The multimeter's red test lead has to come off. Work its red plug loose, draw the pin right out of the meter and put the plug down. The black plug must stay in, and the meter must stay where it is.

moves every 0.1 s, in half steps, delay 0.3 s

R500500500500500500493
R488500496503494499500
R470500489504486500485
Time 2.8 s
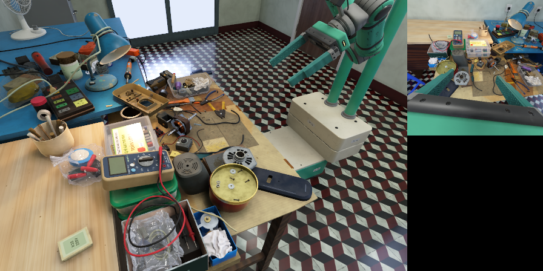C542 R554587414422561484484505599128e658599489

R448502479507478499500
R429504472512470499487e454522446
R422504468512466499500e437526435
R420504467512464499487e430524431
R420504467513464498500e425520427
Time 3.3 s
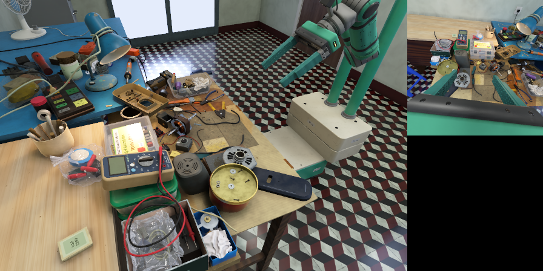C542 R544588410426563476468498595095e652601481

R420504467512464499487e422514425
R423506466512464499500e418508428
R423506466512464499488e415502426
R422508468512464499500e413494425
R423510466510464498487e414488428
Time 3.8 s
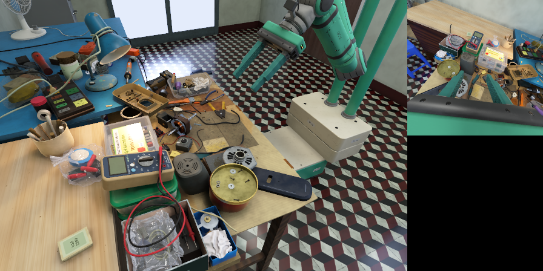C542 R522589401437568462439488579069e631605461

R425510467510462498500e427468416
R425512467512462499487e443440398
R426514465512464499500e449420392
R426514465512466499497e441412397
R426516464512466499500e434410406
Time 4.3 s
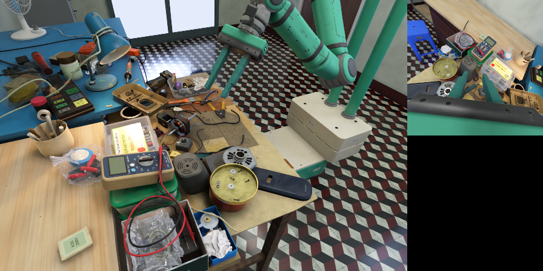C542 R499593391455575451415481548031e611597436

R429520463512464499500e427408419
R431524464512464499500e423410432
R432530462513466500500e421412445
R443532463512468499500e428420457
R455534465512472499500e437440474
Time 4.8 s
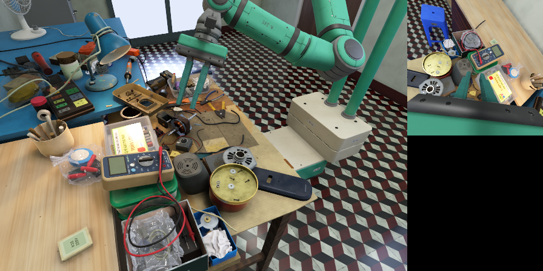C542 R481598383472580448404478518028e591573412

R468532470509478500500e450472492
R481530476507482499500
R490524484504488500500
R496516491502492501500
R498508495502496501500
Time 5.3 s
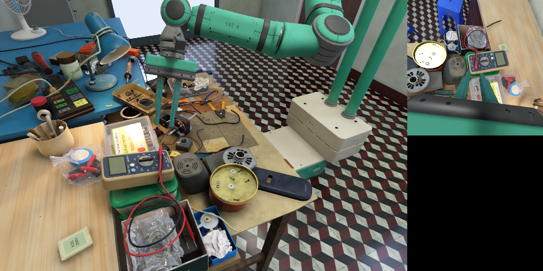C542 R469607374486586450403479492028e575561407

R499504497
hold
hold
R498502499500498500497
R497514489499498497496
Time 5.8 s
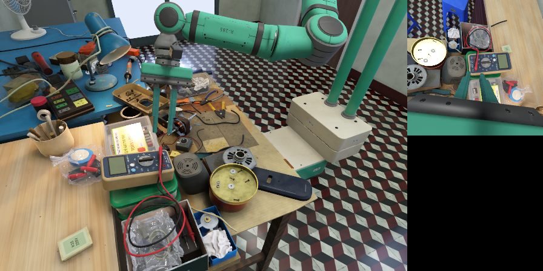C542 R469609372487586451403479488028e573561407

R493528478500498496500
R492538473501496494497
R494542472501496494500
R496534478500498496497
R498522487
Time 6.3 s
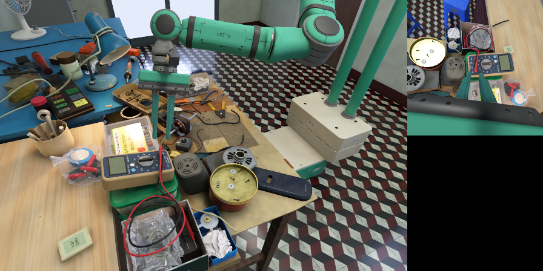C542 R467615368491587451403482485021e570561408

R498514495e500512504
R499508497
R498504499
hold
R500502500500500500497
